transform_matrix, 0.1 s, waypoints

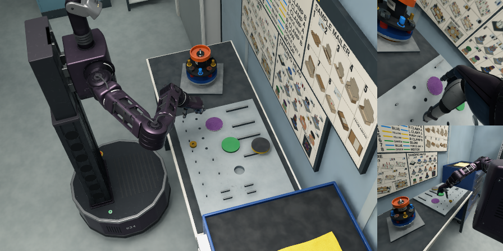R 402 -197 118, 0 0 -100, 99 10 0, 53, tips 13 -7 104, 13 82 106, 5 36 62, -8 34 55, -18 33 50. Base. Camera 131 -1399 1577, 12 61 -78, 96 -28 -7
matrix: -0.104 0.995 -0.001 0.402 0.995 0.104 0.002 -0.197 0.002 -0.001 -1.000 0.118; gripper: 0.053; thumb: 0.013 -0.007 0.104; index: 0.013 0.082 0.106; middle: 0.005 0.036 0.062; ring: -0.008 0.034 0.055; little: -0.018 0.033 0.050
base: 0.000 0.000 0.000

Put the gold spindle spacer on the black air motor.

matrix: -0.104 0.995 0.000 0.392 0.995 0.104 0.001 -0.222 0.001 0.000 -1.000 0.105; gripper: 0.047; thumb: 0.013 -0.001 0.101; index: 0.012 0.081 0.105; little: -0.017 0.032 0.049
base: 0.000 0.000 0.001
